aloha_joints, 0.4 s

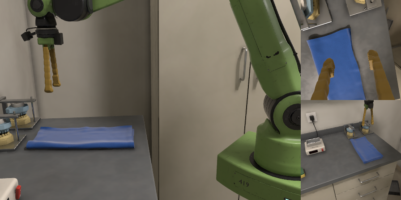R joints 60 25 108 1 89 -10, 424 -647 166, 0 0 -100, -76 -65 0, 67. Torso joints 172. Camera 937 220 392, -73 -62 -28, -65 76 -1
[1.047, 0.433, 1.891, 0.013, 1.560, -0.182, 0.70, 0.172]

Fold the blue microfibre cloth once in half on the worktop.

[1.036, 0.368, 1.862, 0.013, 1.561, -0.171, 1.00, 0.172]
